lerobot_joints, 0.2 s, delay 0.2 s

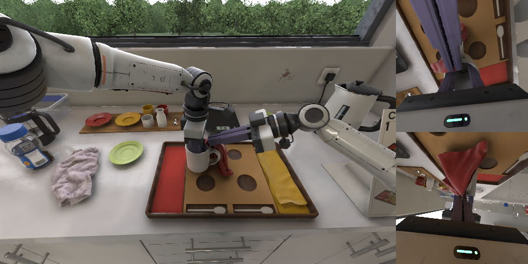R joints 51 50 -48 102 111 -53 133, 510 -69 144, 20 88 -42, -97 22 0, 2. L joints 113 -3 -126 67 -51 69 133, 513 -23 67, 0 -1 -100, -98 21 0, 36. Torso joints 335. Base. Head -3 39. Camera 156 -5 466, 78 -4 -63, -5 -100 0
{"right_j1.pos": 50.8, "right_j2.pos": 50.4, "right_j3.pos": -47.8, "right_j4.pos": 102.1, "right_j5.pos": 111.3, "right_j6.pos": -53.1, "right_j7.pos": 132.7, "right_grip.pos": 2, "left_j1.pos": 113.1, "left_j2.pos": -3.4, "left_j3.pos": -125.5, "left_j4.pos": 66.7, "left_j5.pos": -51.2, "left_j6.pos": 68.8, "left_j7.pos": 133.0, "left_grip.pos": 28, "t1.pos": 335.4, "forward.pos": 0.0, "left.pos": 0.0, "turn_left.pos": 0.0, "pan.pos": -3.0, "tilt.pos": 39.0}

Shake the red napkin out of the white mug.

{"right_j1.pos": 51.2, "right_j2.pos": 50.0, "right_j3.pos": -47.4, "right_j4.pos": 102.6, "right_j5.pos": 112.0, "right_j6.pos": -53.0, "right_j7.pos": 133.2, "right_grip.pos": 0, "left_j1.pos": 112.9, "left_j2.pos": -4.5, "left_j3.pos": -125.7, "left_j4.pos": 65.8, "left_j5.pos": -51.2, "left_j6.pos": 69.3, "left_j7.pos": 133.1, "left_grip.pos": 55, "t1.pos": 335.5, "forward.pos": -0.1, "left.pos": 0.1, "turn_left.pos": 0.0, "pan.pos": -3.1, "tilt.pos": 39.0}
